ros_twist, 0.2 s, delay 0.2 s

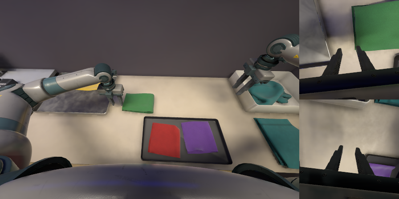R 538 -493 181, 0 0 -100, -100 1 0, 39. L 496 224 65, 0 0 -100, -1 -100 0, 45. Base. Camera 127 1 660, 57 2 -82, 3 -100 0

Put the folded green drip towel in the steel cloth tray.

right_twist: {linear: {x: 0.000, y: 0.000, z: 0.000}, angular: {x: 0.00, y: 0.00, z: 0.00}}
right_gripper: {position: 0.039}
left_twist: {linear: {x: 0.000, y: 0.000, z: 0.000}, angular: {x: 0.00, y: 0.00, z: 0.00}}
left_gripper: {position: 0.045}
cmd_vel: {linear: {x: 0.000, y: 0.000}, angular: {z: 0.00}}
